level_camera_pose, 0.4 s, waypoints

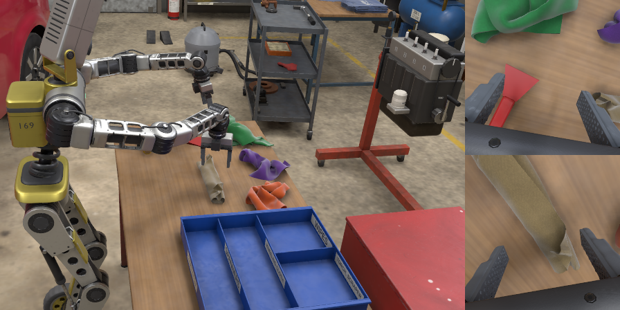R 13 1018 1751, 1 100 3, 100 -1 -9, 84. L -34 938 2085, 23 97 7, 32 0 -95, 85. Base. Camera 1130, 4 49 87, 100 -7 0
R503755688501600503600499491084 L491735771523597507532500405085 B500500500

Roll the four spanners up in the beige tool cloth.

R501755690500600501599499517090 L489731781524597508532500405088
